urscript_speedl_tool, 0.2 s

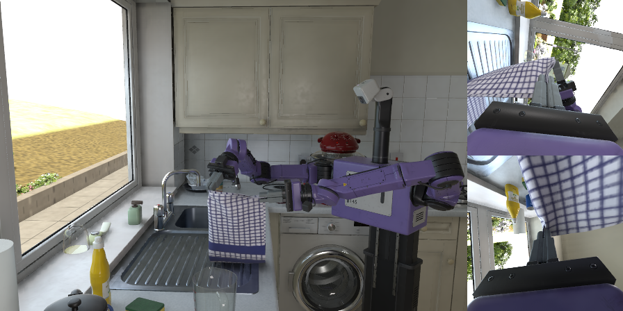R -73 299 1236, -40 50 -77, 90 6 -43, 2. L 96 325 1216, -99 10 6, -9 -100 0, 5. Camera 634, 0 15 99, 100 0 0

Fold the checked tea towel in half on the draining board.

speedl(in_tool([-0.193, -0.081, -0.096, 0.32, -0.43, 0.23]), a=5) # right
rq_move(249) # right
speedl(in_tool([-0.001, 0.227, 0.049, -0.03, -0.05, 0.00]), a=5) # left
rq_move(252) # left
